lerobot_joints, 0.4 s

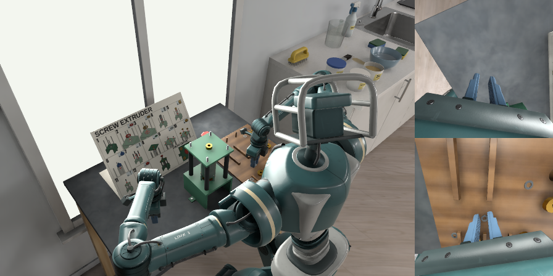R joints 102 45 -125 125 81 -63 65, 349 -176 12, 1 0 -100, 26 -97 0, 18. L joints 115 79 -123 124 -92 80 101, 352 341 84, 1 0 -100, 84 -54 1, 22. Torso joints 356. Base. Camera -268 654 1090, 55 -49 -68, -65 -76 2
{"right_j1.pos": 101.9, "right_j2.pos": 44.7, "right_j3.pos": -125.3, "right_j4.pos": 124.7, "right_j5.pos": 80.9, "right_j6.pos": -63.0, "right_j7.pos": 64.8, "right_grip.pos": 16, "left_j1.pos": 114.9, "left_j2.pos": 79.4, "left_j3.pos": -122.9, "left_j4.pos": 124.3, "left_j5.pos": -91.6, "left_j6.pos": 79.9, "left_j7.pos": 100.9, "left_grip.pos": 20, "t1.pos": 356.2, "forward.pos": 0.0, "left.pos": 0.0, "turn_left.pos": 0.0}

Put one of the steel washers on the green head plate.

{"right_j1.pos": 101.7, "right_j2.pos": 44.6, "right_j3.pos": -125.4, "right_j4.pos": 124.6, "right_j5.pos": 80.7, "right_j6.pos": -62.8, "right_j7.pos": 64.9, "right_grip.pos": 11, "left_j1.pos": 114.9, "left_j2.pos": 79.3, "left_j3.pos": -122.9, "left_j4.pos": 124.3, "left_j5.pos": -91.5, "left_j6.pos": 79.9, "left_j7.pos": 100.9, "left_grip.pos": 20, "t1.pos": 355.9, "forward.pos": 0.0, "left.pos": 0.2, "turn_left.pos": 0.0}
